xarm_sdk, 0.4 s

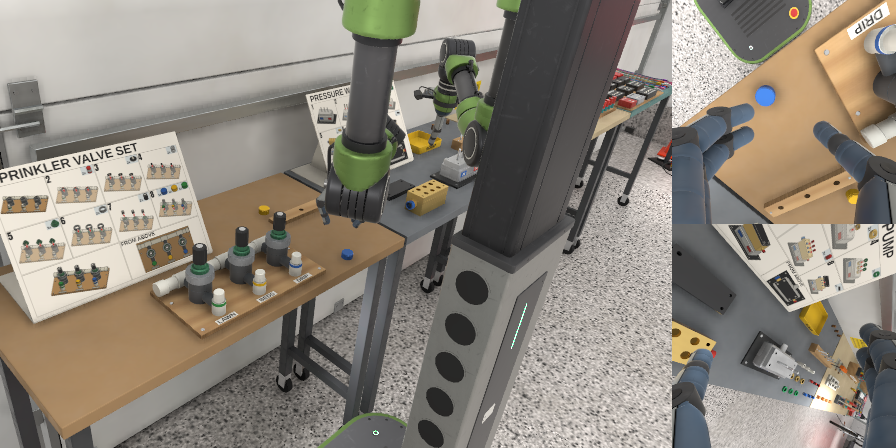R 388 -486 261, 53 -46 -71, 53 -47 70, 126, tips 0 -75 146, 12 74 147, -12 74 147. L 311 -38 112, 0 1 -100, 64 77 0, 53, tips 0 35 146, 12 -34 146, -12 -34 147. Camera -433 893 792, 55 -67 -50, -73 -67 11
right.set_servo_cartesian([388.4, -486.3, 260.7, 135.2, -0.1, 49.0])
right.set_gripper_position(850)
right.move_thumb(0.0, -74.9, 145.6)
right.move_index(11.5, 73.7, 146.7)
right.move_middle(-11.5, 73.7, 146.7)
left.set_servo_cartesian([310.9, -37.9, 112.4, 179.7, -0.2, 140.3])
left.set_gripper_position(354)
left.move_thumb(0.0, 35.3, 145.7)
left.move_index(11.5, -34.3, 146.2)
left.move_middle(-11.5, -34.4, 146.8)

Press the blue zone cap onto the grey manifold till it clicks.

right.move_index(11.5, 73.6, 146.8)
right.move_middle(-11.5, 73.6, 146.8)
left.set_servo_cartesian([297.0, -60.6, 67.9, 179.9, -0.1, 151.3])
left.move_thumb(0.0, 35.1, 145.2)
left.move_index(11.5, -34.6, 146.3)
left.move_middle(-11.5, -34.7, 146.3)
